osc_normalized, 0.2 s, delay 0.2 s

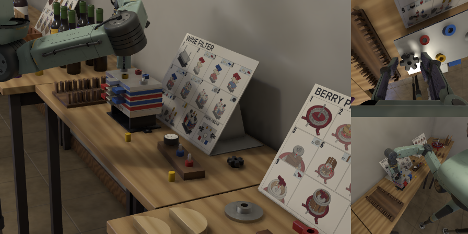R 532 266 185, 0 0 -100, 10 -99 0, 54. Base. Camera 664 -1549 655, 2 94 -34, 100 -1 3

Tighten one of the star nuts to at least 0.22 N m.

[0.000, 0.000, 0.000, -0.002, -0.002, 0.607, 0.10, 0.000, 0.000, 0.000]
